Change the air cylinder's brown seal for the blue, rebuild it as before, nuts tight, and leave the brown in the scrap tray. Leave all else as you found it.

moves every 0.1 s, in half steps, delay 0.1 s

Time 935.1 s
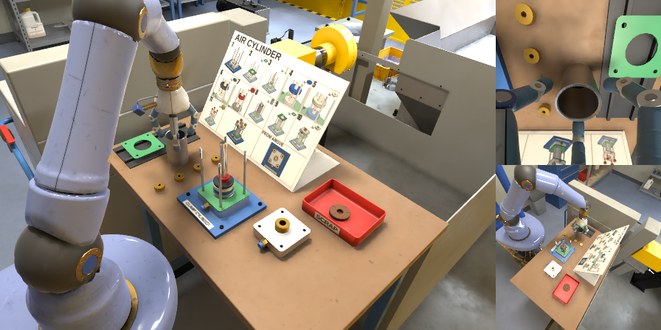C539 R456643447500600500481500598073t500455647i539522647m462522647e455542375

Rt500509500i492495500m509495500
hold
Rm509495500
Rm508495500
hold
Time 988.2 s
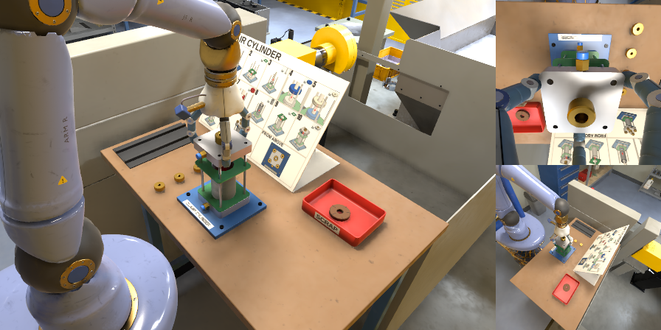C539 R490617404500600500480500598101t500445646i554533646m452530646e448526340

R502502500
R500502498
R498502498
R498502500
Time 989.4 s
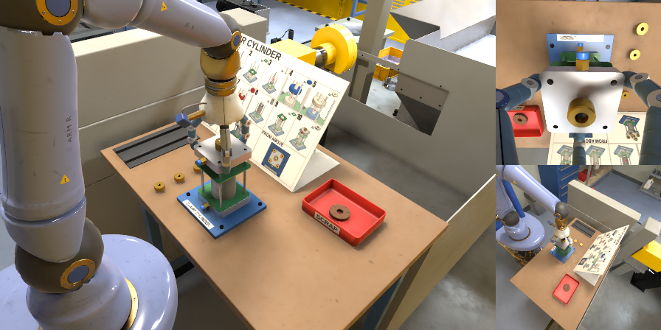C539 R490621403500600500480500598101t500445646i554533646m452529646e449526341

R500504500
R500504500
R500502500
R500502500
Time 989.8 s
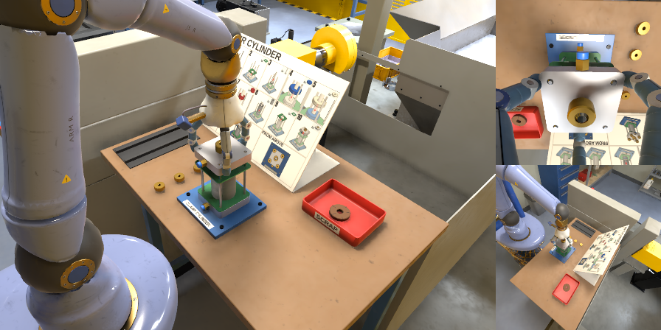C539 R490623404500600500480500598101t500445646i554533646m452529646e450527342

R500502500
R500502500
R500502500
R500502500
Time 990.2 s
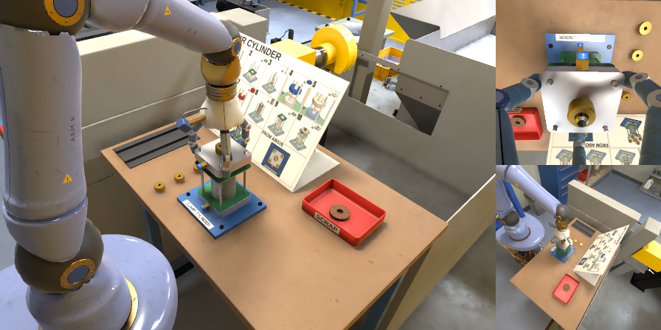C539 R490624404500600500480500598101t500445646i554533646m452529646e450527342

R500502500
R498502498
R498502498
R500502498
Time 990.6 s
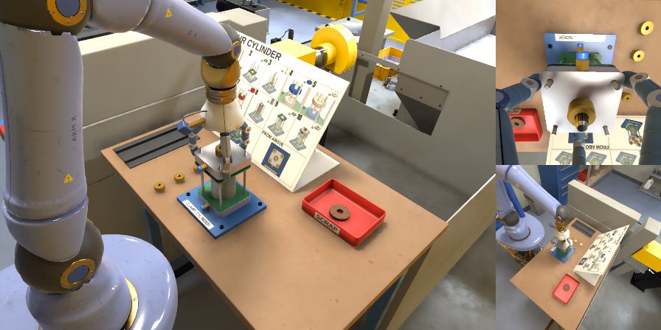C539 R490626404500600500480500598101t500445646i554533646m452529646e450527342

R500502500
R500504500
R498504498
R500504498
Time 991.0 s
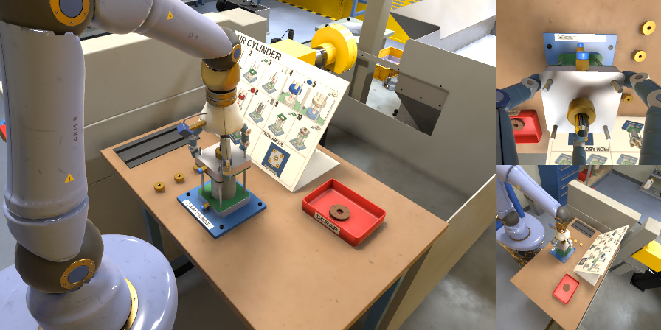C539 R490627404500600500480500598099t500446646i554533646m453529646e451527343

R500502498
R500496500
hold
hold
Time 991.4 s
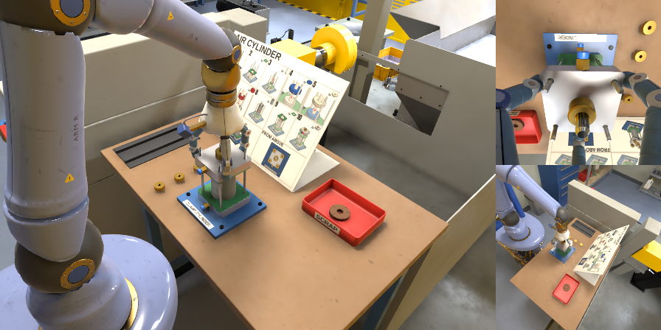C539 R490627404500600500480499598093t500450646i553532647m456526646e451527343

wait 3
R496502498t500495500i481485499m497501500
Rt500498500i492493500m499500500
Rt500501500i501500500m501500500
Rt500501500i504501500m500501500
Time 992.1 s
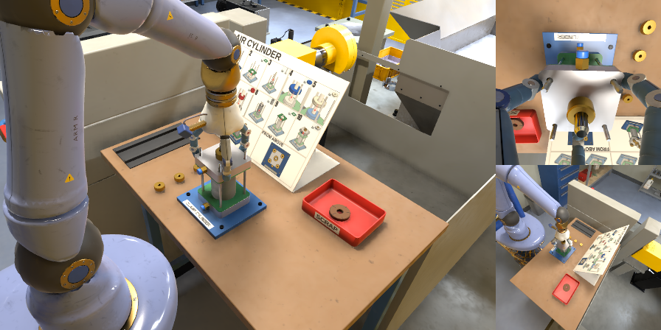C539 R490627404500600501479499598098t500444646i551533646m453527646e451527343

Rt500497500i506501500m496502500
Rt500490500i509502500m492505500
Rt500486501i512504501m488506501
R500500500500500500500i509503500m491505500
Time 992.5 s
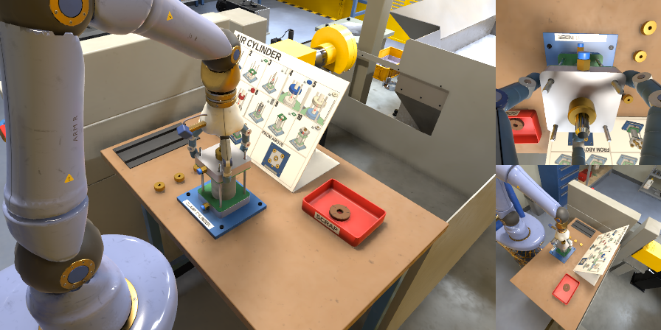C539 R490627403500600501480499598113t500438646i561536646m447531646e451527343

Ri503501500
Rt500499500i498499500
Ri497498500
Ri496498500
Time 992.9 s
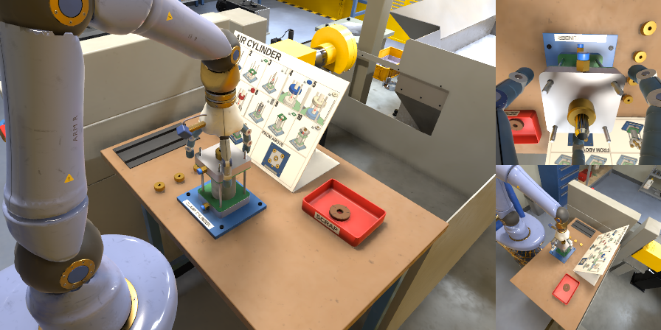C539 R490628404500600501479499598127t500430647i565538647m440535646e451527343

Ri496498500
hold
R500498500
R500488498
R502476498
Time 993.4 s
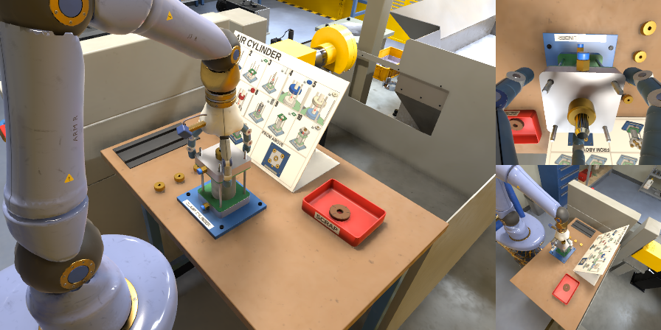C539 R490626403500600501479499598124t500430647i561535647m440535646e450527342

R502466500
R502460502
R500456502
R498458500
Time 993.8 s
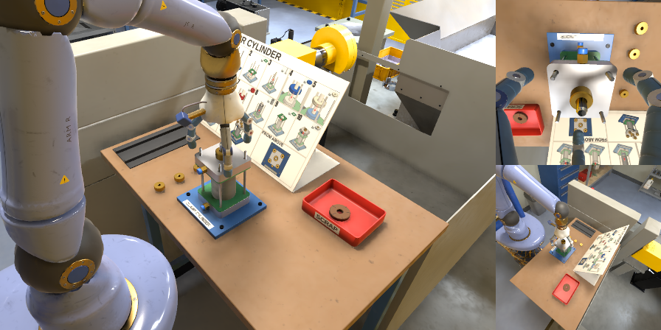C539 R490618404500600501479499598124t500430647i561535647m440535646e448526340

R500462500
R500470500
R500482500
hold
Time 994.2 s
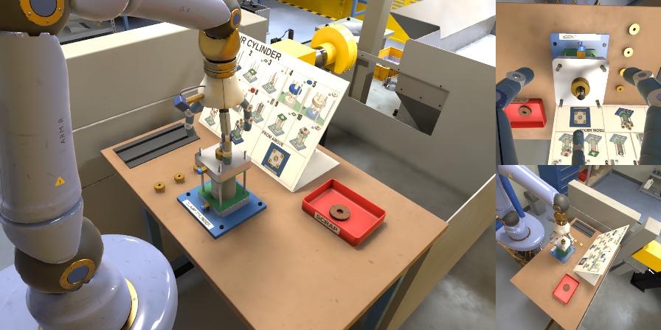C539 R490612404500600501479499598124t500430647i561535647m440535646e447526338

hold
hold
R488498503t500503500i497498500m504497500
R475498507t500509500i492495500m509495500
R465498510500498500500t500511500i490494500m511494500
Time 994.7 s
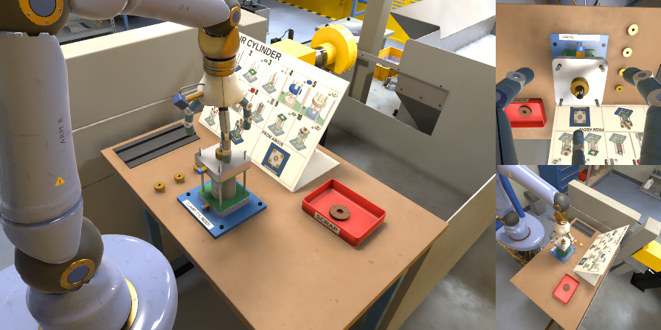C539 R488611404500600501480499598120t500432647i559534647m442533646e446526338

R457500511500496500500t500509500i490494500m511494500
R448500513500494500500t500506500i490494500m511494500
R444500514500494500500t500504500i490494500m511494500
R440498516500492500500t500505500i490494500m511494500
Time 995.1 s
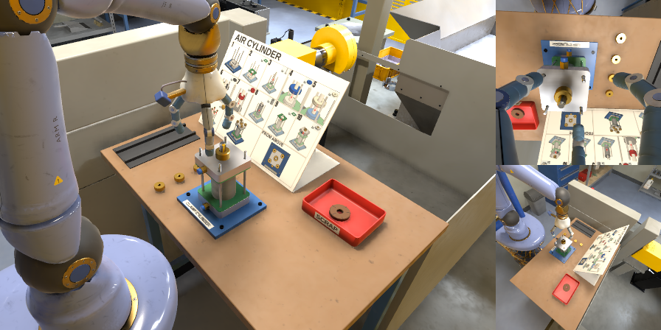C539 R478611407501600501476500597092t500443647i547527647m455526646e443525337

R438496517500492502500t500507500i490494500m510494500
R434496519500492502500t500509500i490494500m510494500
R431500523500492502500t500509500i489494500m510494500
R431506523500492500500t500512500i489494500m509495500
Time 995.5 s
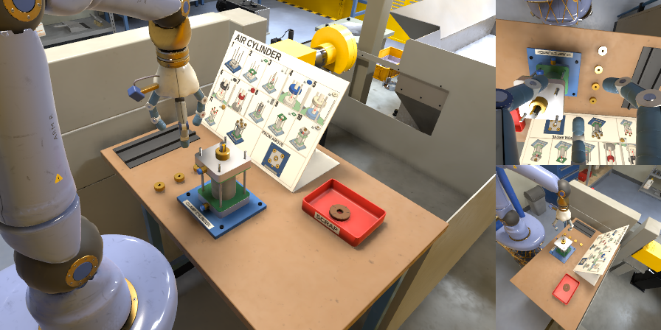C539 R464611411500600500471500596068t500452647i535520647m468519646e441525337

R436516519500492500500t500512500i495497500m504498500
R444538514500492502500t500512500i495497500m503498500
R459558512500490502500t500503499i494497498m505497499
R479568508500490502500t500515495i477487490m522487491
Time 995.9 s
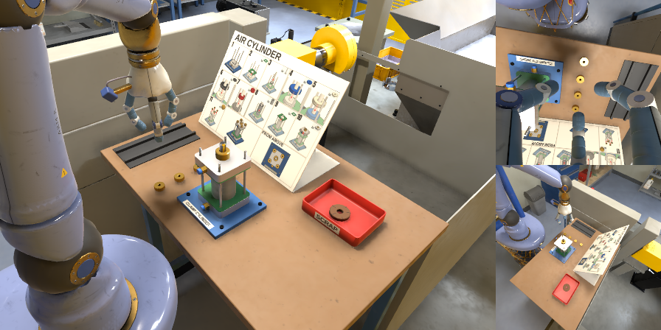C539 R451617415500600500465500594047t500466647i527515647m474515646e442526341

R494570503502492500500t500504500i499500500m500500501
R500568500502492500500t500511497i491494496m509495496
R502564498502492500500t500497503i511506505m489506504
R502562498t500497502
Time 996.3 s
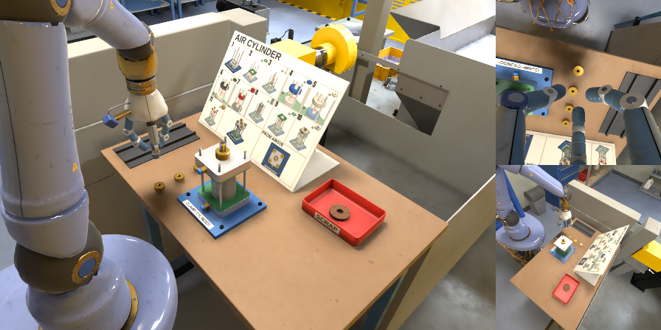C539 R449632416500600500458500591025t500475644i516509643m484509644e445527348

R500558500500498500500i509505503
R500552502500498500500
R502546500
R502536498
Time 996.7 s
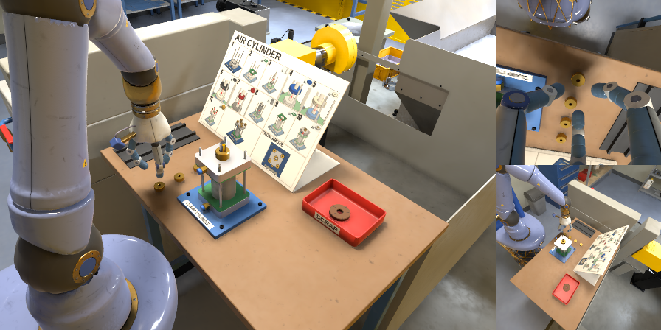C539 R449645416500600500456500590041t500471647i525514646m475514647e448530355

R500528498
R500516500
R500504500
hold
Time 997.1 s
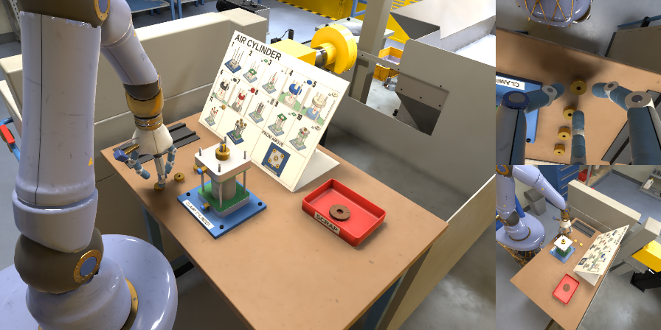C539 R449650416500600500457500590042t500471647i525514646m475514647e450531357

hold
R500500500
R498504500
R498510498
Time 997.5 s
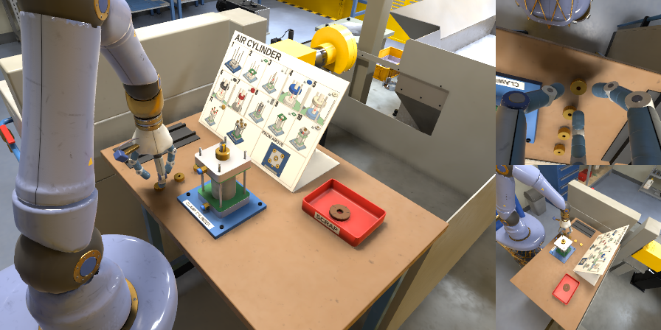C539 R449651416500600500456500590042t500471647i525514646m475514647e449531358

R498512498
R498512498
R500510500
R500510500
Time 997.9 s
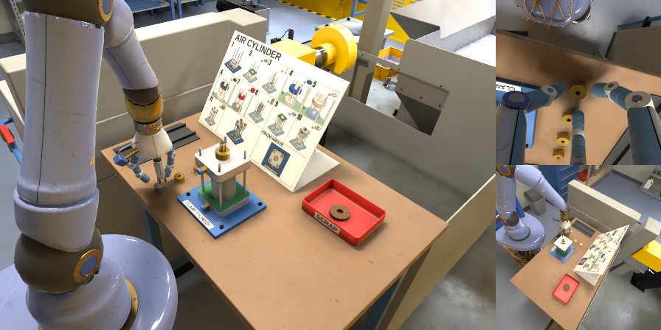C539 R449653416500600500456500590042t500471647i525514646m475514647e450532359

R500512500
R500510500
R500510500
R500510500
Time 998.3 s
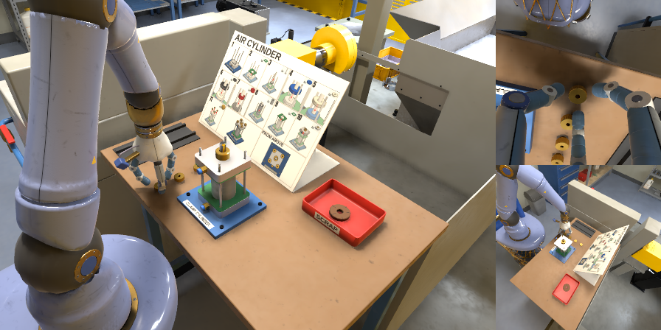C539 R449656416500600500457500590042t500471647i525514646m475514647e451533361

R500510500
R500510500
R500508500
hold
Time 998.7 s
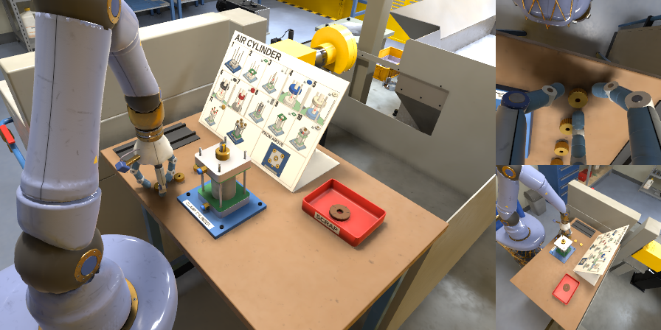C539 R449658416500600500457500590042t500471647i525514646m475514647e451534363

hold
hold
Rt500506500i495498500m504497500
Ri491495500
Rt500506500i496498500m505498500
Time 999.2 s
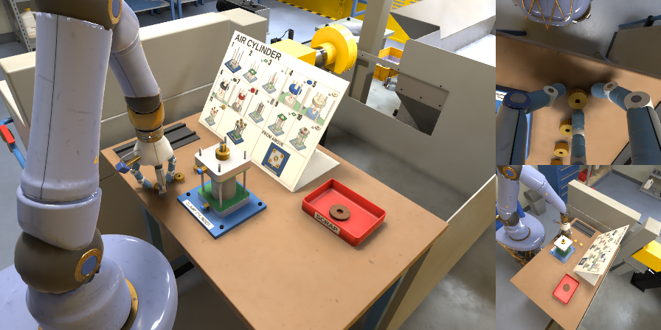C539 R449658416500600500457500590034t500475647i521512647m478512647e451534363

Rt500506500i496497500m505498500
Ri497498500m505498500
Rt500509496i487493494m512493494
Rt500519490i475486485m524486485
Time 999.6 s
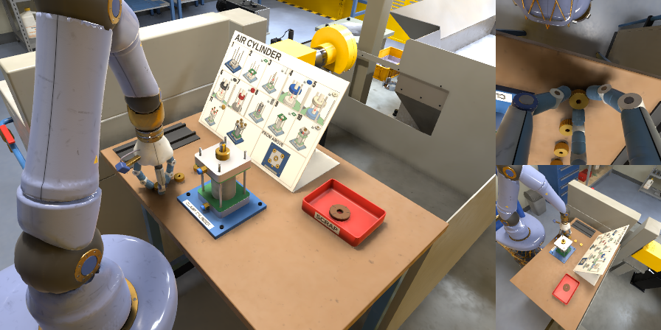C539 R449658416500600500457500590023t500481647i517509646m483510646e451534363

Rt500501500i500500501m501499500
Ri500500501
Rt500506497i492496496m508495496
Rt500512494i485491491m515491491
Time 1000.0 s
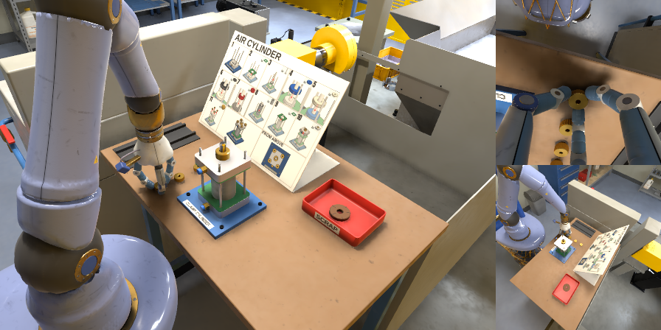C539 R449658416500600500457500590023t500481647i516509647m483510647e451534363

Rt500509496i488493494m512493494
Ri490494495
Rt500511495i487493493m513492493
hold
R500494500
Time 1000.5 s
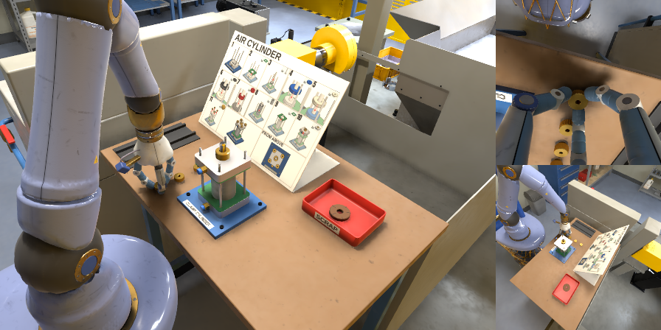C539 R449658416500600500457500590021t500482646i515509646m483510646e451534363

R498484500
R498474500
R500466502i486492493m514491493
R500460500
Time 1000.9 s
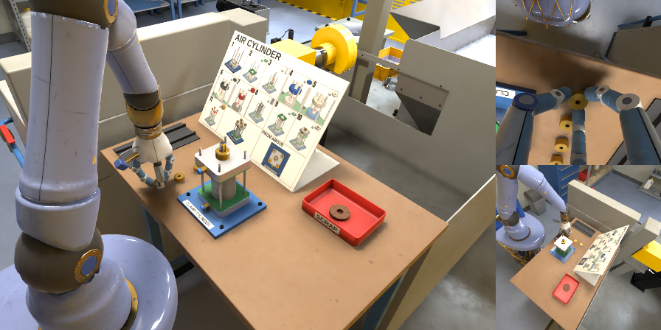C539 R449654416500600500456500590021t500482646i515509646m483510646e450532359

R500458498
R500452498
R500446500t500510495i488493493m513492493
R500444498
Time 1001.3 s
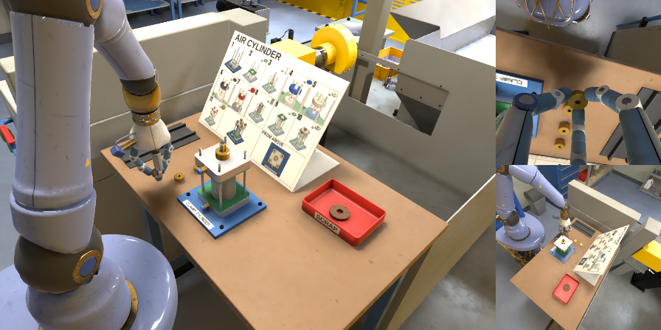C539 R449644416500600500456500590021t500482646i515509646m483510646e447529352

R500442498t500510496i489494494
R500440498i488493494
R498434500t500512495i486492493m515491492
R500430500i487493493
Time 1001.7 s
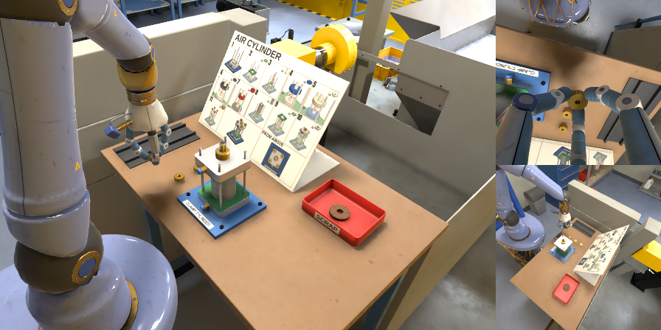C539 R449631415500600501457500590021t500481646i515508646m483510646e443526344

R502430498t500511495m514492493
R511434495t500510496i489494494m512492494
R521438488t500509496
R534452480t500508496i490494495m511493494
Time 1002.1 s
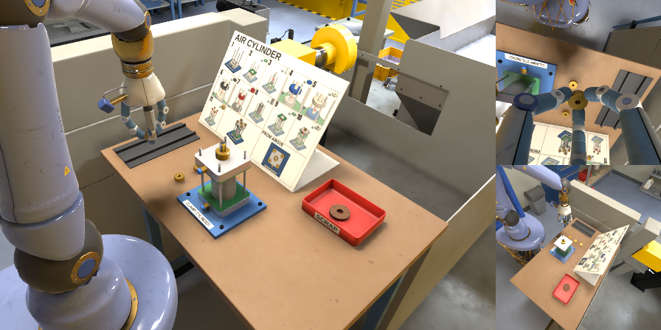C539 R450615414500600501456500590021t500482646i515509646m483510646e440525337

R549468473i491495495
R558484470m510493495
R560496470t500509496i490494495m512493494
R559500472t500512495i487493493m514491492
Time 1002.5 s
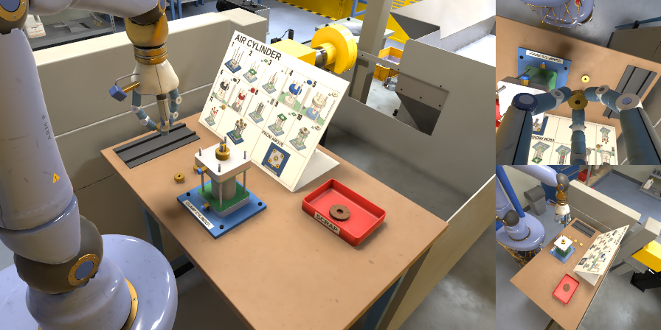C539 R461609408500600501456499590021t500481646i515509646m483510646e438525333

R559498472t500513494i485492492m516490491
R558498470
R554500468i486492492
R550502469
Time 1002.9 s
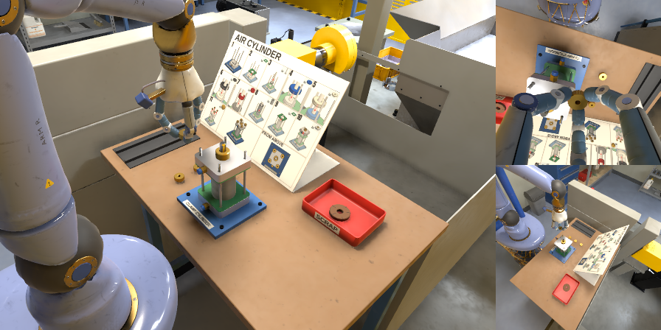C539 R474609402500600500456499590020t500482646i515508645m483510646e439525331

R547502471t500511495i487493493m515490492
R545500473
R543500474
R537506478
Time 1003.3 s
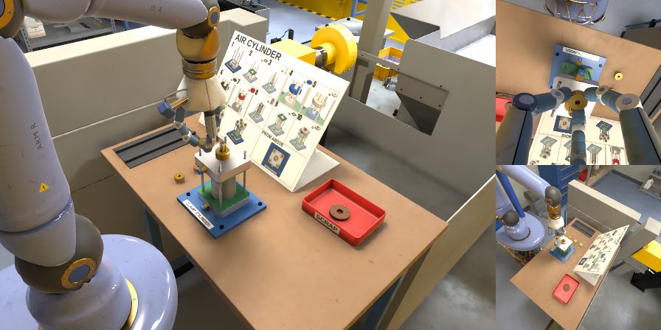C539 R484610395500600500456500590020t500481646i515508645m483510646e440525331

R528516483
R517524492
R506526497
R500518500
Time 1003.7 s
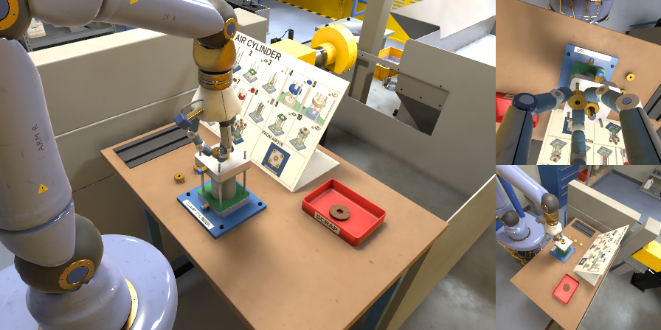C539 R489614392500600500456500590020t500481646i515508645m483510646e442525332

hold
hold
hold
R500502500
R502504500
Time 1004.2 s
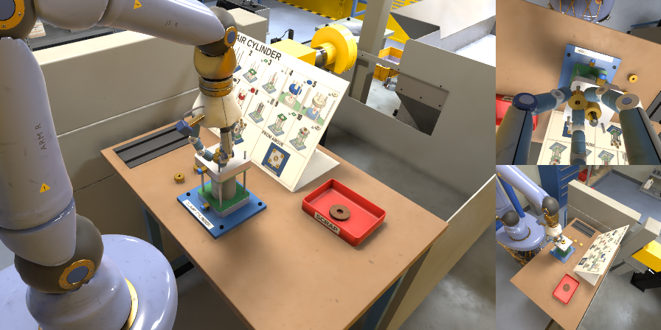C539 R489615392500600500456500590020t500481646i515508645m483510646e442525332

R502504502
R502504500
R500506500
R500506500
